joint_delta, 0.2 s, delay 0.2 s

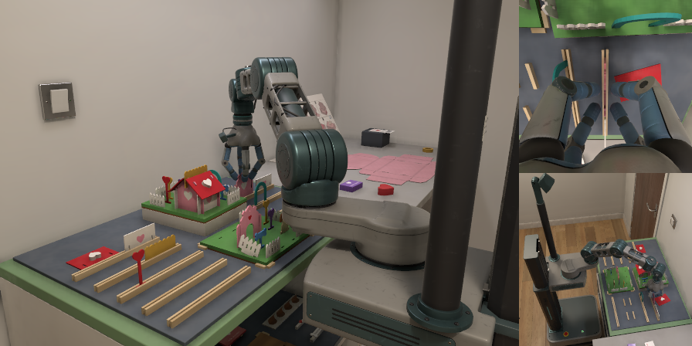R joints -11 50 50 57 0 73 7, 620 -287 97, 0 0 -100, 71 -71 0, 28, tips 0 -23 157, 24 0 158, 0 24 158, -24 0 158. Torso joints 596. Base. Camera -152 761 470, 54 -80 -27, -83 -56 0

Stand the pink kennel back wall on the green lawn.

R500500500500500500500485t500507500i493500500m500491500r508500500 B500500500
